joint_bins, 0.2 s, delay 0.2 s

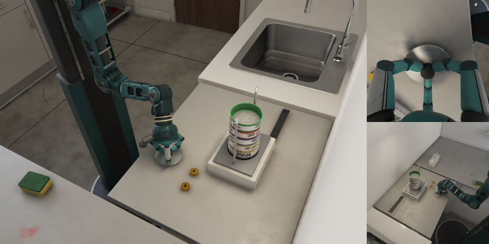R joints -12 -5 111 -29 -78 -133, 399 13 11, 0 0 -100, -81 59 0, 23, tips 0 -20 135, 16 10 136, -17 10 136. Torso joints 812. Base. Camera 1045 -403 932, -56 43 -71, 66 75 -7

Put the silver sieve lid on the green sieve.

122 136 141 126 109 120 13 128 128 128 127 128 128 128 128 128 128 128 128 128
